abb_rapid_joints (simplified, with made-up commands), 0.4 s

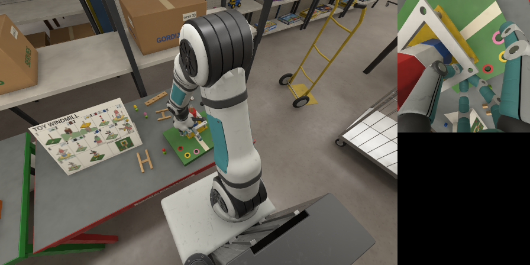R joints -2 22 130 -23 23 -73, 486 -22 149, 12 -15 -98, -9 98 -16, 15, tips 0 -17 148, 89 -29 145, 9 12 146, -8 12 147, -89 -29 145. Torso joints 734. Base. Camera 5 154 888, 49 -25 -83, -46 -89 0
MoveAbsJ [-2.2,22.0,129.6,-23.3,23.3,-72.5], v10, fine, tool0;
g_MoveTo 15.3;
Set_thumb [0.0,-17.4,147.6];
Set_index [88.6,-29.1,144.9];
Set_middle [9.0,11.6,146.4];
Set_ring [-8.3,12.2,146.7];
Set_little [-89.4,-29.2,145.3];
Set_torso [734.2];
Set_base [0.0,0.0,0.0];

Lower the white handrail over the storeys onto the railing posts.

MoveAbsJ [-1.7,22.5,129.0,-22.5,23.1,-73.1], v20, fine, tool0;
g_MoveTo 0.1;
Set_thumb [0.0,-5.4,141.6];
Set_index [88.7,-29.2,144.8];
Set_middle [10.7,4.5,144.1];
Set_ring [-9.3,4.2,143.7];
Set_little [-89.1,-29.0,145.4];
Set_base [0.1,0.1,0.0];
